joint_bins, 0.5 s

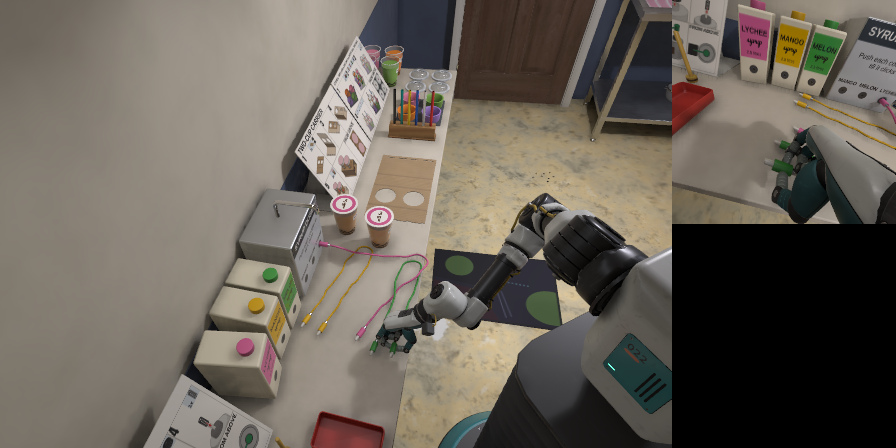R joints -47 38 115 -17 -35 103, 261 -379 23, 30 27 -91, 67 -74 0, 3, tips 18 33 106, 19 58 108, 6 43 66, -9 40 59, -21 40 53. Torso joints 423. Base. Camera 512 68 1099, -20 -65 -74, -91 40 -10

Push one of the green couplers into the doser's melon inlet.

120 142 137 125 122 144 0 128 128 128 128 128 128 128 129 127 128 130 127 128 129 127 128 128 128 128
